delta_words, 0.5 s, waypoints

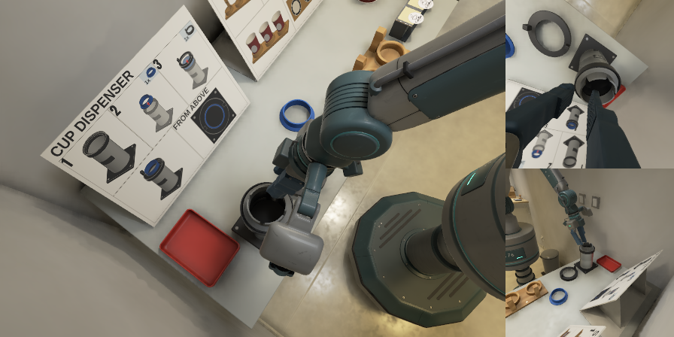R 5 542 166, -35 93 -4, -32 -16 -93, 27. Base. Camera 755, -7 93 36, 100 7 0

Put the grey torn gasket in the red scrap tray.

R left 13 down 28 away 3 tipaway 0 B500500500
